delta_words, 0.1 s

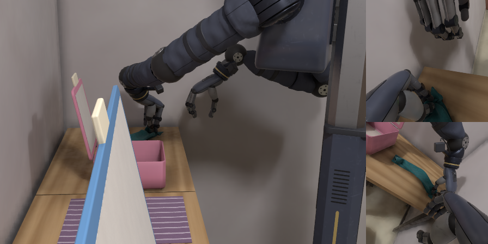R 72 426 1560, 0 100 1, -100 0 0, 38, tips 15 20 124, 21 73 125, 4 73 125, -12 74 121, -28 76 109. L -91 492 1597, 0 100 0, -57 0 -82, 0, tips 14 -33 124, 20 -48 125, 5 -48 126, -12 -47 122, -28 -49 109. Base. Camera 510, 0 28 96, 100 -1 0

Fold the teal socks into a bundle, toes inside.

R away 1 open 1t500500500i500500500m500501500r500500500l500500500 L right 1 down 4 tipaway 0 close 1t503474490i500515493m500508496r500500500l500500500 B500500500
